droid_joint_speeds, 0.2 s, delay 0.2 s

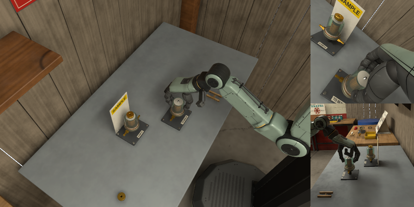R joints 18 -9 127 2 -81 -3, 483 -105 108, 0 0 -100, 97 -26 0, 49, tips 20 21 149, 31 88 150, 8 88 149, -13 51 68. Torso joints 766. Camera 414 503 974, 16 -55 -82, -96 -27 0

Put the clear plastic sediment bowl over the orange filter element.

[0.00, 0.00, 0.00, 0.00, 0.00, 0.00, 0.48, 0.000, -0.025, 0.000, 0.001, 0.030, 0.001, 0.000, 0.026, 0.000, 0.000, 0.002, 0.005, 0.000]
